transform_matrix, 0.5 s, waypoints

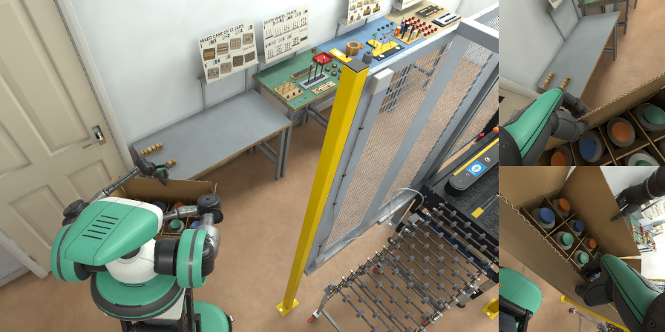R 236 61 329, -20 -26 -94, 98 1 -21, 0, tips 15 41 123, 24 55 124, 6 54 124, -10 43 56, -22 42 51. L 547 62 331, -22 -17 -96, -98 0 22, 0, tips 15 -39 123, 23 -52 123, 5 -53 123, -10 -46 59, -22 -42 51. Base. Camera -483 -404 1765, 63 3 -78, 5 -100 1
right matrix: -0.060 0.978 -0.198 0.236 0.965 0.005 -0.264 0.061 -0.257 -0.207 -0.944 0.329; gripper: 0.000; thumb: 0.015 0.041 0.123; index: 0.024 0.055 0.124; middle: 0.006 0.054 0.124; ring: -0.010 0.043 0.056; little: -0.022 0.042 0.051
left matrix: 0.037 -0.975 -0.219 0.547 -0.985 0.002 -0.173 0.062 0.169 0.222 -0.960 0.331; gripper: 0.000; thumb: 0.015 -0.039 0.123; index: 0.023 -0.052 0.123; middle: 0.005 -0.053 0.123; ring: -0.010 -0.046 0.059; little: -0.022 -0.042 0.051
base: 0.000 0.000 0.000

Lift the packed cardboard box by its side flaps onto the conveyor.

right matrix: -0.050 0.979 -0.198 0.234 0.966 -0.003 -0.260 0.061 -0.255 -0.204 -0.945 0.334; gripper: 0.001; thumb: 0.015 0.074 0.104; index: 0.020 0.041 0.118; middle: 0.004 0.036 0.112; ring: -0.011 0.042 0.056; little: -0.021 0.041 0.051
left matrix: 0.039 -0.977 -0.208 0.545 -0.985 -0.003 -0.174 0.061 0.169 0.212 -0.962 0.336; thumb: 0.022 -0.076 0.102; index: 0.020 -0.041 0.117; middle: 0.005 -0.038 0.115; ring: -0.010 -0.045 0.058; little: -0.021 -0.042 0.051
base: -0.059 -0.066 -0.126
